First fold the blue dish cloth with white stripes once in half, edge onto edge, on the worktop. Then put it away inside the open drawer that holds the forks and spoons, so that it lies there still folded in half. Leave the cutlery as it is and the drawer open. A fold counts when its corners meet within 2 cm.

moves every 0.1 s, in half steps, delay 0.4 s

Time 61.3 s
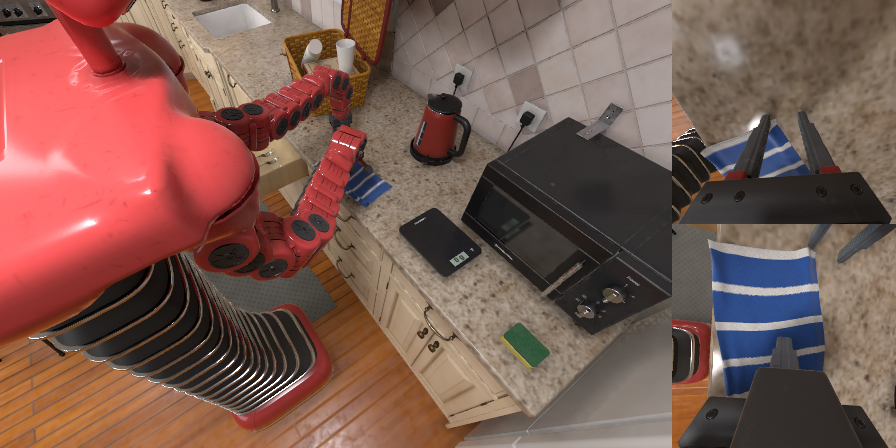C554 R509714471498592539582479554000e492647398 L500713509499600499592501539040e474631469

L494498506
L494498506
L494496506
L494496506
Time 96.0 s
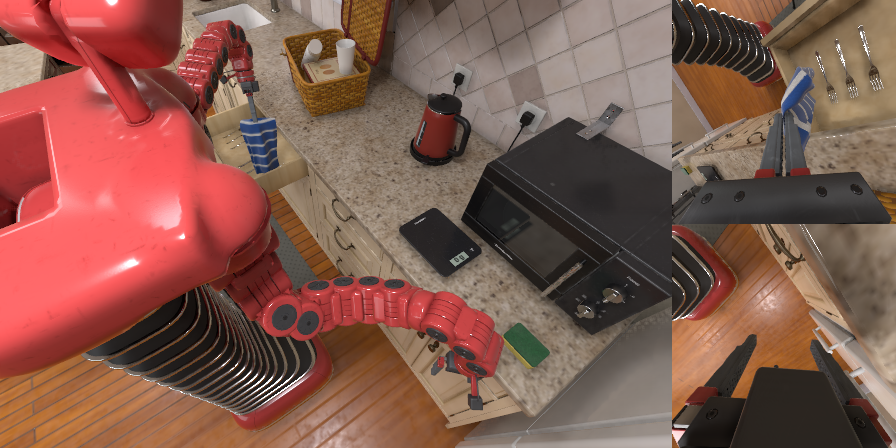C554 R570725292500600500598500479080e528663318 L416687516508591459483542589003e402611499

L501528490
L501526490
L501522492
L500520496
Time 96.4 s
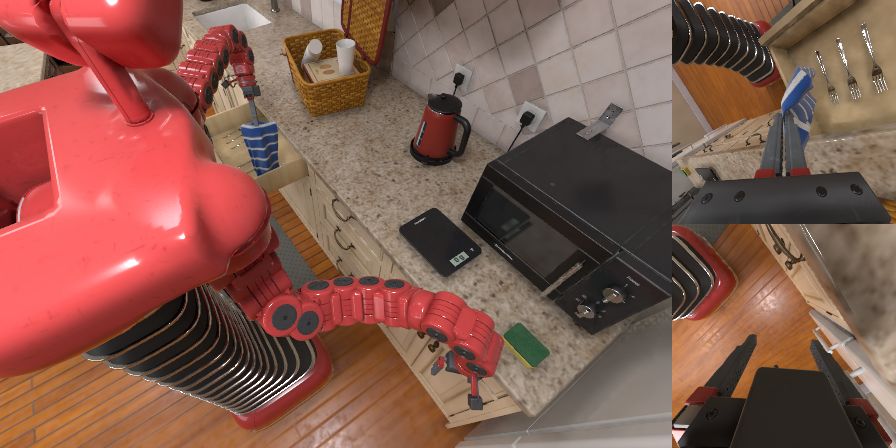C554 R570725292500600500598500479080e528663318 L416691515508591458483542589003e402613498

L500518496
hold
L498506498
hold
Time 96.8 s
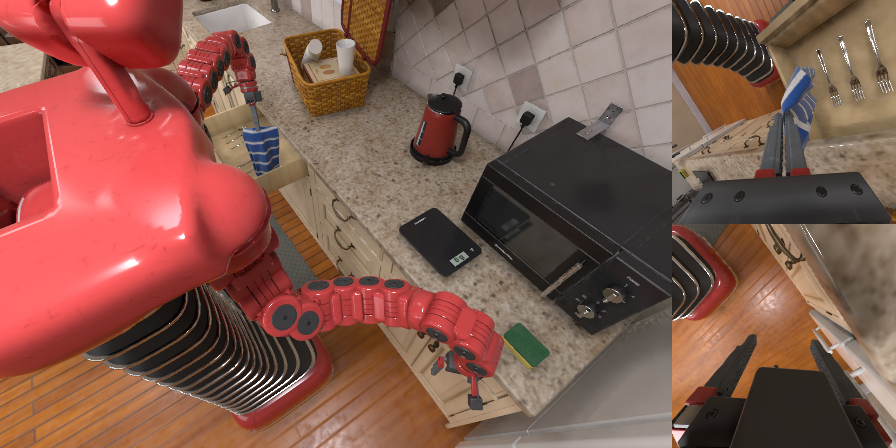C554 R570725292500600500598500479080e528663318 L417696514508591459483542589003e403613498

hold
hold
hold
hold
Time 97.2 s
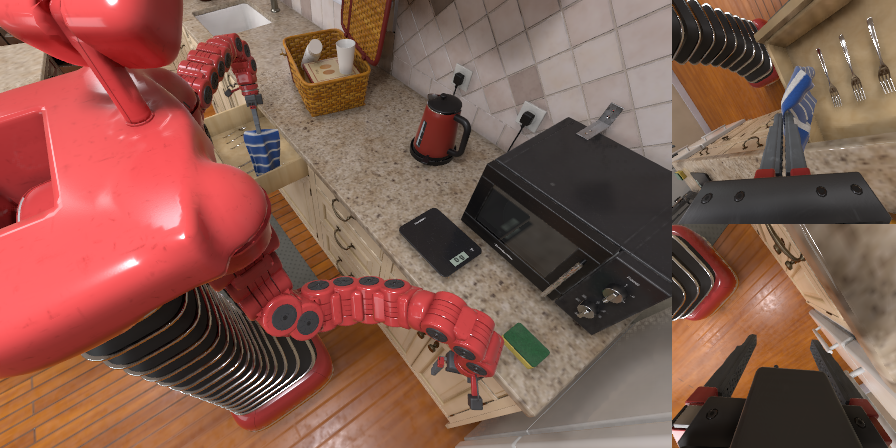C554 R570725292500600500598500479080e528663318 L417698513508591459483542589003e403614498

L496500502
hold
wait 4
L498500498502494498500e494498499
L496502498502488498500e485496494
